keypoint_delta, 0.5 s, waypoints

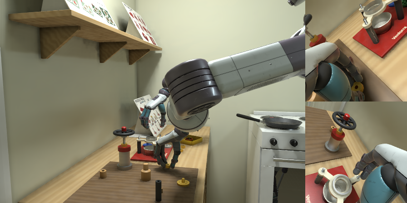R 9 287 1348, 1 100 0, -90 1 -43, 74, tips 21 11 153, 33 106 155, 9 105 154. L 68 415 1100, 0 100 -1, 88 0 -48, 18, tips 22 -38 153, 34 -77 154, 9 -75 154. Base. Camera 457, 0 12 99, 100 1 0

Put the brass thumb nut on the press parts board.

R500500500504500502496500498t500499500i500499500m500501500 L501508500488501506512500492t501488496i499506498m500505498 B500500500
